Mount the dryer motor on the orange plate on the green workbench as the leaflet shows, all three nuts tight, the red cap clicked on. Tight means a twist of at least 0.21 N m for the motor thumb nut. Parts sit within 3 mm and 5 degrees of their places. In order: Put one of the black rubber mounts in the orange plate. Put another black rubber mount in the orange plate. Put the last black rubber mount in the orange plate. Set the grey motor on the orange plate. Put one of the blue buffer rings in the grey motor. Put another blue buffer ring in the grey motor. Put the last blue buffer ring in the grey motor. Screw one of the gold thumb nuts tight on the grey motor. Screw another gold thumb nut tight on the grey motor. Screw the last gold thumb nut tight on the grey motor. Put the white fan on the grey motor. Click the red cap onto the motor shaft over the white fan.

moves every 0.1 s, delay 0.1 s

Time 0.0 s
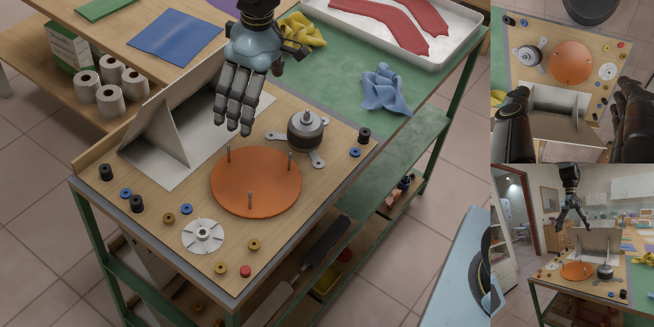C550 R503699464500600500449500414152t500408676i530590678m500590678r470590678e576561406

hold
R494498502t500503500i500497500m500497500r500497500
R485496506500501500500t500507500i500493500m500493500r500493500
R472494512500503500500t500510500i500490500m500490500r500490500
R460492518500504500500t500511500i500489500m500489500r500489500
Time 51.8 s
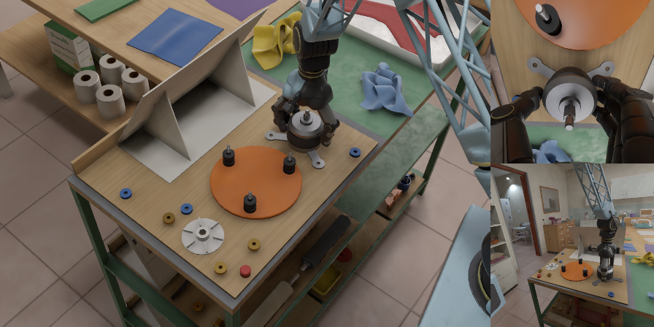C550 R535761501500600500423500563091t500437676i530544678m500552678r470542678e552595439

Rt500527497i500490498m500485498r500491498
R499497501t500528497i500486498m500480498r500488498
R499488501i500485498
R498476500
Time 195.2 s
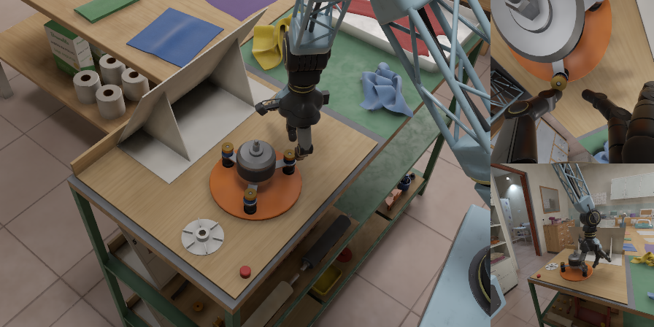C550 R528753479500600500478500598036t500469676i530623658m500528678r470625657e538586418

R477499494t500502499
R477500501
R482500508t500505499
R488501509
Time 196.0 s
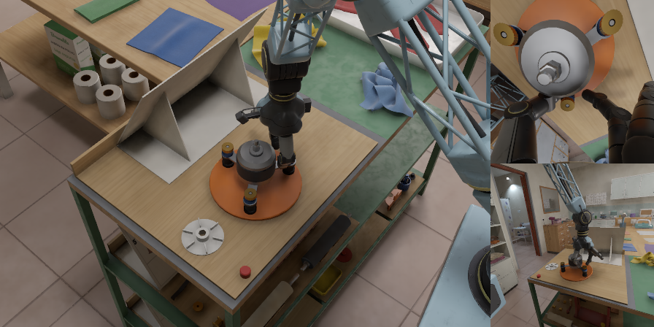C550 R518752472500600499475501597035t500469676i530623658m500528678r470625657e533587412

R501486512500474500500
R495496517500475499500
R495506513500485499500
R498510505500497500500
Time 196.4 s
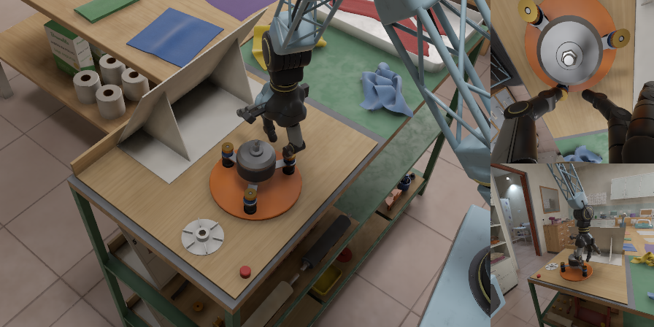C550 R518748476500600500444500583035t500469676i530623658m500528678r470625657e539583414

R502511506500514501500
R504513510500528501500
R506512513501535500500
R508512513503536500500
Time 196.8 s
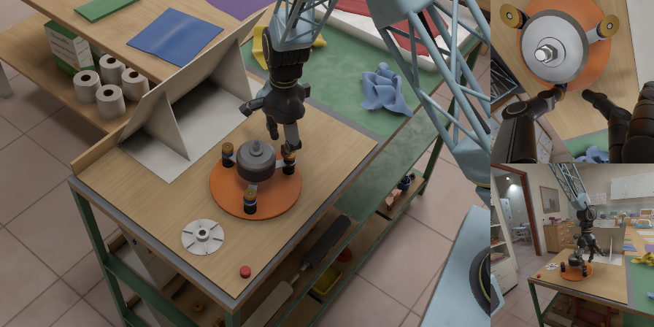C550 R519749479501600497466503594036t500468675i530623658m500528678r470625657e537586416

R511512512503536500500e486511498
R512511510503532501500e488509498
R506507503504514501500e496502496
R500499495504497500500e503493493
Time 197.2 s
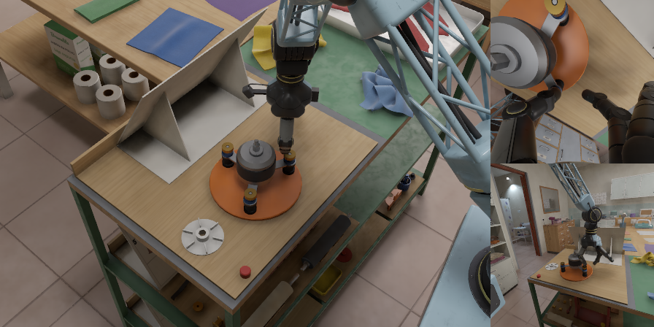C550 R522750483500600497512503599038t500467676i530623658m500528678r470625657e531590415

R497494493503491499500e503491491
R498492492502489500500e504490491
R501493485502475500500e512485494
R505494475501460500500t500499499e521481498
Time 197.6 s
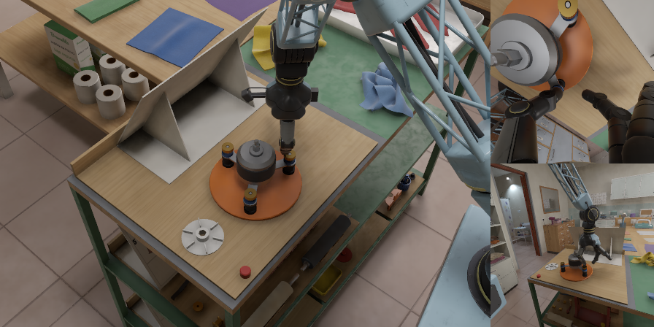C550 R521749481500600500496500600034t500471676i530623658m500528678r470625657e533587413

R507495478500467500500
R506495488499485500500t500494500
Rt500492501
Rt500491501
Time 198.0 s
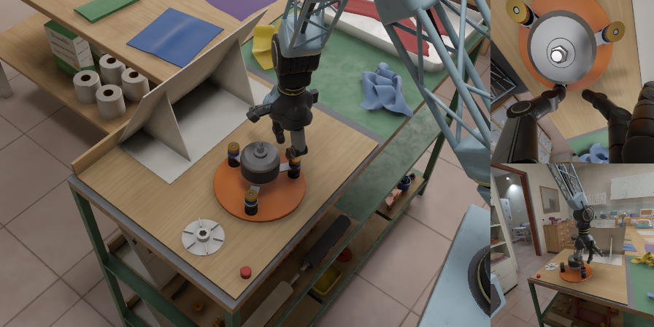C550 R522749475499600501460499592029t500475675i530623658m500528678r470625657e539582413

Rt500494501
Rt500499501
Rt500501500
hold
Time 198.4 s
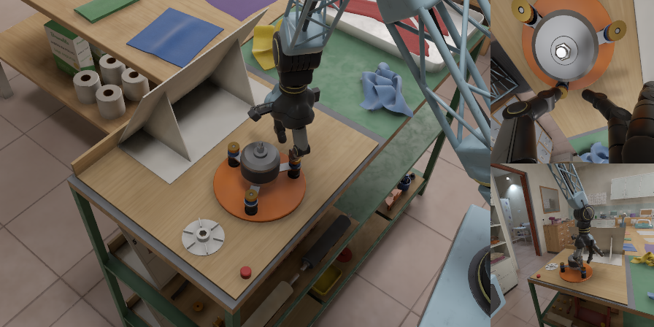C550 R523748474500600500460500592037t500468676i530623658m500528678r470625657e540582413

R500500500
R496501501500494500500
R493501501500487500500
R494505501500489500500
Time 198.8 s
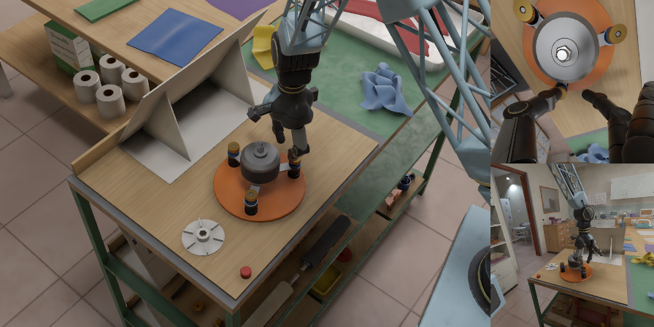C550 R522748474500600500455500589036t500469676i530623658m500528678r470625657e539582413

R498509501
R501510504500511500500
R504511509500526500500
R506511512501534500500
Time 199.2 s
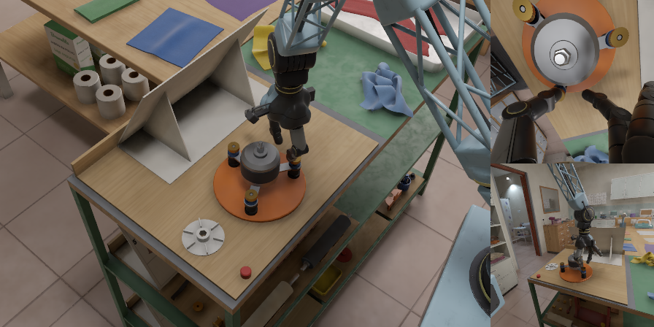C550 R521749475501600499459502591036t500469675i530623658m500528678r470625657e538584414

R508511512502535500500t500501501
R511510512503535501500
R513510510503534501500
R508507503
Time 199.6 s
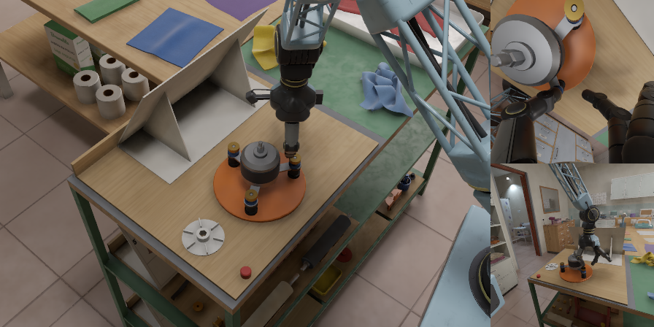C550 R525750480500600497509503600038t500467675i530623658m500528678r470625657e534587414

R500500496504499499500
R496494494503490499500
R497490495502491500500
R495491493501478500500e505491492
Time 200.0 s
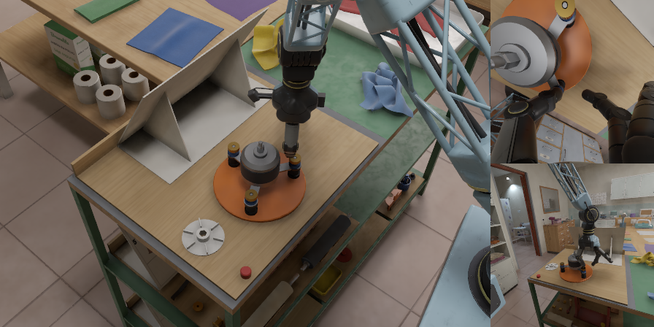C550 R525749479500600499510501599035t500470676i530623658m500528678r470625657e534586413

R491494489501461500500e510490497
R489500490501457500500
R492503494500464500500
R496506497500478500500
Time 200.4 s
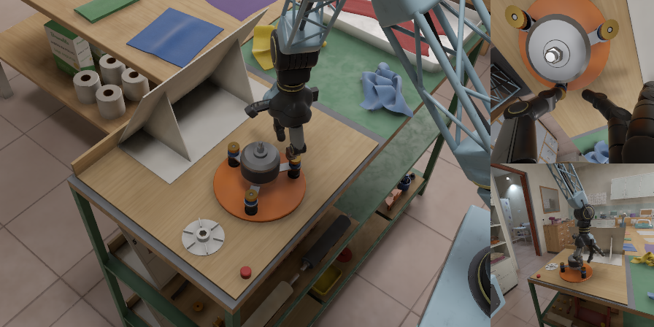C550 R521748475500600500460500592035t500469676i530623658m500528678r470625657e538583412

R498509499
R501510504500511500500
R503511510500527500500
R506510512500534500500
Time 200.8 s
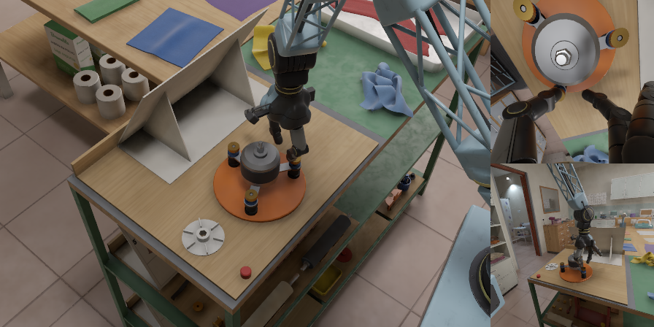C550 R521749475501600499458501591036t500469675i530623658m500528678r470625657e538583414

R508509512501536501500
R510509511503536501500
R512509509503535500500
R506504502
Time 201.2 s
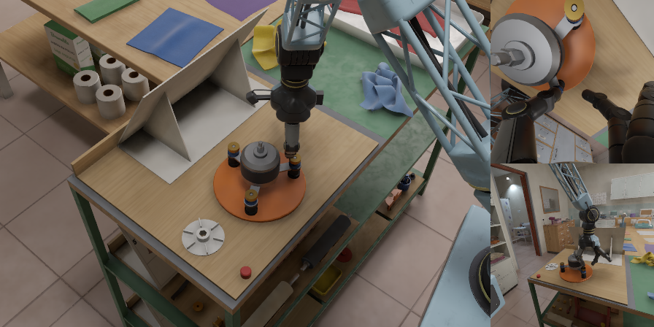C550 R525750479500600498508502600037t500467675i530623658m500528678r470625657e534587414

R499498496503500500500
R495493494503491500500
R497490494501491500500
R500492488500479500500e508489493
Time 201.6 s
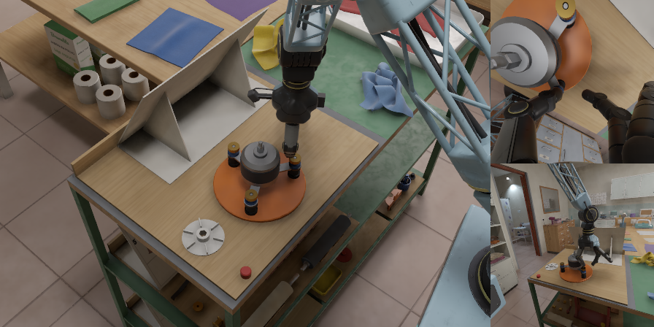C550 R525749478500600500510500599035t500470676i530623658m500528678r470625657e534586412

R503497479500462500500e516486497
R503501480501465500500
R501501490500483500500
hold
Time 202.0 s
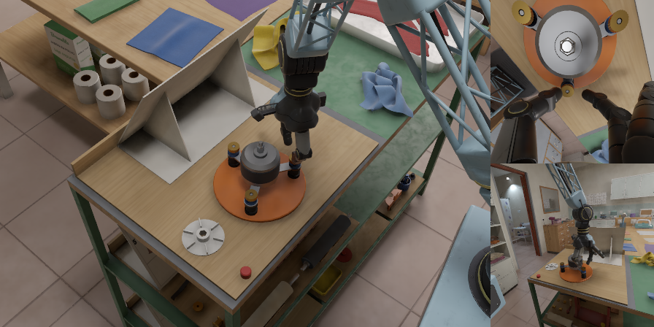C550 R525747471500600500468500595035t500470676i530623658m500528678r470625657e539581410

R499500501500500500500
hold
hold
hold
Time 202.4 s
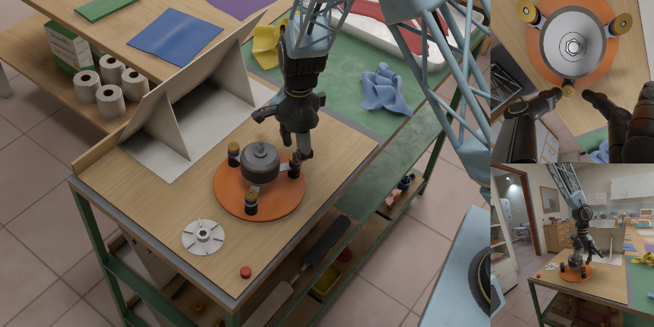C550 R525747471500600500467500594035t500470676i530623658m500528678r470625657e540581410

R499501501500498500500
R492501506500489500500
R486502512500481500500
R490507510500485500500
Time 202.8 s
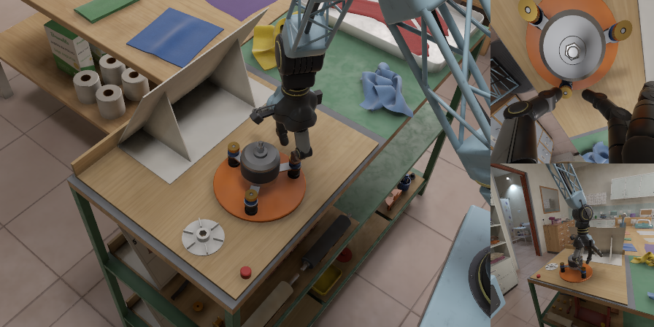C550 R523748473500600500457500590035t500469676i530623658m500528678r470625657e540581411

R497510504500496500500
R503510504500514500500
R505511509500528500500
R506511512501535500500
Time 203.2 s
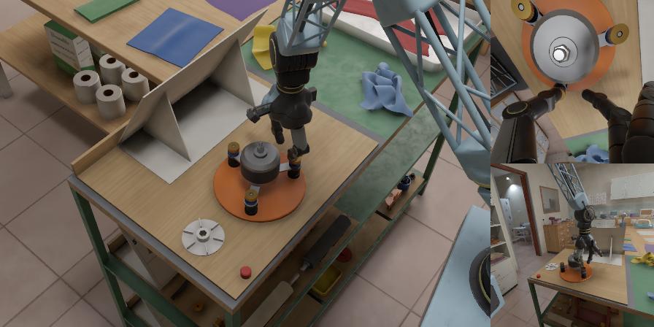C550 R522749476501600499461501592036t500469675i530623658m500528678r470625657e538584414

R509511512502536501500
R512510510503536501500
R512509508503533500500
R506506501503515500500
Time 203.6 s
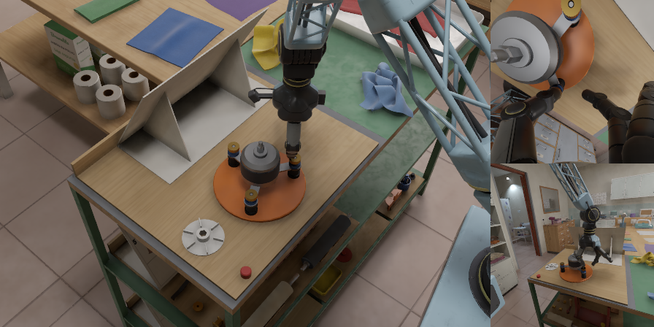C550 R526749480500600497511503599038t500467675i530623658m500528678r470625657e534587414

R498501494503496500500t500503501
R496496494503491499500
R497493495503490499500
R494493493502475500500e506490494
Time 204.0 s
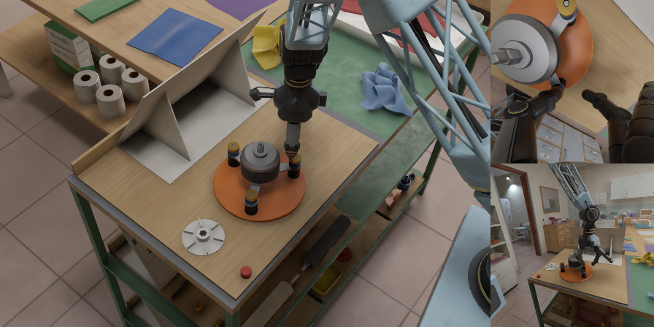C550 R526748478500600499510501599035t500470676i530623658m500528678r470625657e534586412

R491497489501458500500
R491501491501457500500
R492503494500466500500
R496507497500481500500
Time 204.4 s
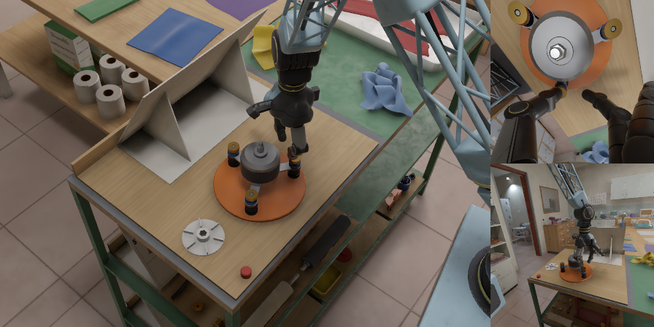C550 R522747475500600500458500591035t500470676i530623658m500528678r470625657e538582412

R499511500500497500500
R503511505500515500500t500499500
R505511509500528501500
R507511512501535501500
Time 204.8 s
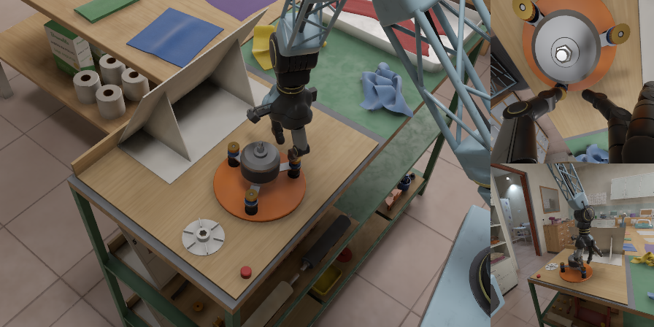C550 R522749475501600499460501592036t500469675i530623658m500528678r470625657e538583414

R508511512502537500500
R510511511502537500500
R510510509503533500500t500502501
R504506504503515500500e492504495
